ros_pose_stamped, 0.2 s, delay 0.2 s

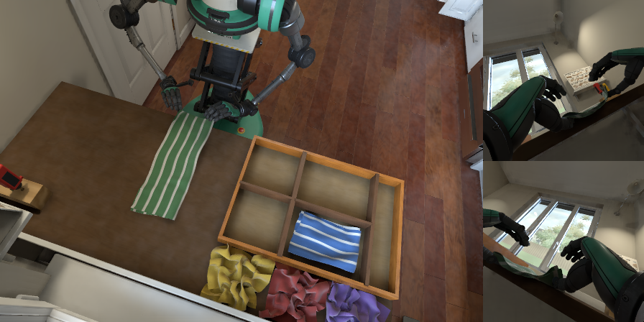R 417 -64 777, 80 56 -21, 17 12 98, 50, tips 15 15 124, 21 80 125, 4 80 125, -12 80 122, -27 82 109. L 405 61 762, 80 -56 -21, -17 12 -98, 50, tips 15 -14 124, 21 -80 125, 4 -80 125, -12 -80 122, -27 -82 109. Base. Camera 1086 341 1764, -47 -8 -88, -30 95 7
right_pose: {position: {x: 0.4166, y: -0.0635, z: 0.7766}, orientation: {x: 0.360, y: 0.690, z: 0.557, w: 0.292}}
right_gripper: {position: 0.0500}
right_thumb: {thumb_x: 0.0154, thumb_y: 0.0149, thumb_z: 0.1244}
right_index: {index_x: 0.0210, index_y: 0.0798, index_z: 0.1253}
right_middle: {middle_x: 0.0038, middle_y: 0.0800, middle_z: 0.1250}
right_ring: {ring_x: -0.0121, ring_y: 0.0804, ring_z: 0.1216}
right_little: {little_x: -0.0273, little_y: 0.0821, little_z: 0.1091}
left_pose: {position: {x: 0.4052, y: 0.0614, z: 0.7615}, orientation: {x: -0.357, y: 0.691, z: -0.558, w: 0.289}}
left_gripper: {position: 0.0504}
left_thumb: {thumb_x: 0.0147, thumb_y: -0.0144, thumb_z: 0.1241}
left_index: {index_x: 0.0208, index_y: -0.0798, index_z: 0.1253}
left_middle: {middle_x: 0.0043, middle_y: -0.0798, middle_z: 0.1251}
left_ring: {ring_x: -0.0125, ring_y: -0.0805, ring_z: 0.1220}
left_little: {little_x: -0.0275, little_y: -0.0822, little_z: 0.1094}
base: {forward: 0.0000, left: 0.0000, turn_left: 0.000}

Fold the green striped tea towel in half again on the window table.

right_pose: {position: {x: 0.4157, y: -0.0641, z: 0.7688}, orientation: {x: 0.360, y: 0.690, z: 0.557, w: 0.291}}
right_gripper: {position: 0.0375}
right_thumb: {thumb_x: 0.0150, thumb_y: 0.0205, thumb_z: 0.1244}
right_index: {index_x: 0.0210, index_y: 0.0719, index_z: 0.1253}
right_middle: {middle_x: 0.0038, middle_y: 0.0719, middle_z: 0.1250}
right_ring: {ring_x: -0.0121, ring_y: 0.0724, ring_z: 0.1217}
right_little: {little_x: -0.0273, little_y: 0.0740, little_z: 0.1091}
left_pose: {position: {x: 0.4045, y: 0.0627, z: 0.7546}, orientation: {x: -0.357, y: 0.689, z: -0.561, w: 0.289}}
left_gripper: {position: 0.0382}
left_thumb: {thumb_x: 0.0147, thumb_y: -0.0195, thumb_z: 0.1241}
left_index: {index_x: 0.0208, index_y: -0.0719, index_z: 0.1254}
left_middle: {middle_x: 0.0043, middle_y: -0.0718, middle_z: 0.1251}
left_ring: {ring_x: -0.0125, ring_y: -0.0715, ring_z: 0.1220}
left_little: {little_x: -0.0275, little_y: -0.0759, little_z: 0.1094}
